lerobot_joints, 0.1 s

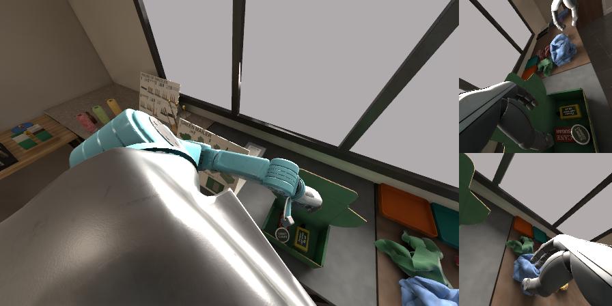R joints 8 37 -18 126 16 -80 35, 422 -256 1113, 9 0 -100, 100 -1 9, 32, tips 15 23 124, 21 70 125, 4 70 125. L joints 23 36 -51 132 20 -82 38, 349 102 1102, 0 -1 -100, -90 44 0, 62, tips 15 -8 124, 21 -85 125, 5 -85 125. Torso joints 544. Base. Head 57 49. Camera 58 65 1599, 36 56 -75, 84 -54 0
{"right_j1.pos": 7.5, "right_j2.pos": 37.1, "right_j3.pos": -18.4, "right_j4.pos": 126.2, "right_j5.pos": 16.5, "right_j6.pos": -79.6, "right_j7.pos": 35.1, "right_grip.pos": 33, "right_thumb_x.pos": 15.0, "right_thumb_y.pos": 23.3, "right_thumb_z.pos": 124.1, "right_index_x.pos": 21.4, "right_index_y.pos": 70.1, "right_index_z.pos": 125.0, "right_middle_x.pos": 4.2, "right_middle_y.pos": 69.9, "right_middle_z.pos": 125.1, "left_j1.pos": 23.3, "left_j2.pos": 36.4, "left_j3.pos": -50.6, "left_j4.pos": 131.7, "left_j5.pos": 20.3, "left_j6.pos": -82.0, "left_j7.pos": 38.3, "left_grip.pos": 65, "left_thumb_x.pos": 14.9, "left_thumb_y.pos": -8.1, "left_thumb_z.pos": 124.3, "left_index_x.pos": 20.7, "left_index_y.pos": -85.0, "left_index_z.pos": 125.3, "left_middle_x.pos": 4.5, "left_middle_y.pos": -85.4, "left_middle_z.pos": 125.2, "t1.pos": 544.3, "forward.pos": 0.0, "left.pos": 0.0, "turn_left.pos": 0.0, "pan.pos": 57.2, "tilt.pos": 48.7}

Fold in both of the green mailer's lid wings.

{"right_j1.pos": 7.5, "right_j2.pos": 37.1, "right_j3.pos": -18.4, "right_j4.pos": 126.2, "right_j5.pos": 16.5, "right_j6.pos": -79.5, "right_j7.pos": 35.1, "right_grip.pos": 33, "right_thumb_x.pos": 14.9, "right_thumb_y.pos": 22.9, "right_thumb_z.pos": 124.9, "right_index_x.pos": 21.1, "right_index_y.pos": 69.3, "right_index_z.pos": 125.1, "right_middle_x.pos": 4.0, "right_middle_y.pos": 69.7, "right_middle_z.pos": 125.5, "left_j1.pos": 23.4, "left_j2.pos": 36.4, "left_j3.pos": -50.6, "left_j4.pos": 131.6, "left_j5.pos": 20.4, "left_j6.pos": -82.0, "left_j7.pos": 38.3, "left_grip.pos": 65, "left_thumb_x.pos": 15.0, "left_thumb_y.pos": -7.8, "left_thumb_z.pos": 124.3, "left_index_x.pos": 20.6, "left_index_y.pos": -84.9, "left_index_z.pos": 125.3, "left_middle_x.pos": 4.6, "left_middle_y.pos": -85.2, "left_middle_z.pos": 125.2, "t1.pos": 544.3, "forward.pos": 8.4, "left.pos": -28.4, "turn_left.pos": 6.9, "pan.pos": 57.2, "tilt.pos": 48.7}
